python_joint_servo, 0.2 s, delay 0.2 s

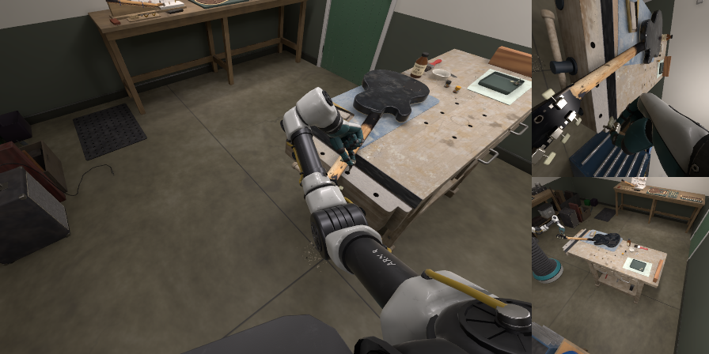R joints 43 10 64 -38 -105 14, 491 -430 153, -61 -29 -74, 63 -74 -23, 8, tips 16 31 124, 16 62 125, 6 45 64, -10 43 57, -22 41 51. Torso joints 461. Base. Head -18 48. Camera 68 -25 661, 64 -20 -74, -31 -95 0
arm.servo_j([0.743, 0.166, 1.113, -0.659, -1.835, 0.253])
arm.gripper.move(0.008)
arm.move_thumb(0.016, 0.031, 0.124)
arm.move_index(0.016, 0.062, 0.125)
arm.move_middle(0.006, 0.045, 0.064)
arm.move_ring(-0.010, 0.043, 0.057)
arm.move_little(-0.022, 0.041, 0.051)
torso.move(0.461)
base.move(0.000, 0.000, 0.000)
head.move(-0.312, 0.836)

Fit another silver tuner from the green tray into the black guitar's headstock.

arm.servo_j([0.742, 0.169, 1.113, -0.654, -1.834, 0.252])
arm.gripper.move(0.000)
arm.move_thumb(0.017, 0.037, 0.122)
arm.move_index(0.016, 0.056, 0.124)
arm.move_ring(-0.010, 0.043, 0.056)
arm.move_little(-0.021, 0.041, 0.051)
base.move(0.021, 0.087, -0.035)
